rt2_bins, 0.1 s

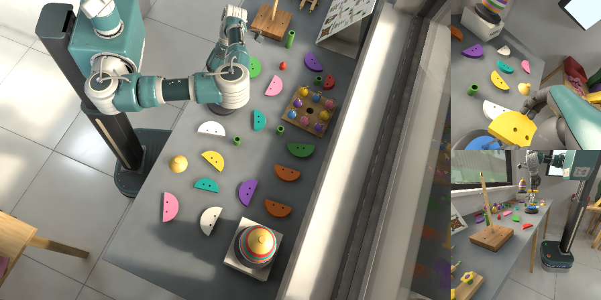R 369 55 999, -3 -9 -100, -34 -94 9, 46, tips 15 15 124, 24 76 125, 7 76 125, -10 43 56, -22 42 51. Base. Camera 384 -652 2061, 1 38 -93, 100 6 4

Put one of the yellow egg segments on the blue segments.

0 128 127 127 128 128 128 172 128 128 128 128 128 128 128 128 128 128 128 128 128 128 128 128 128 128
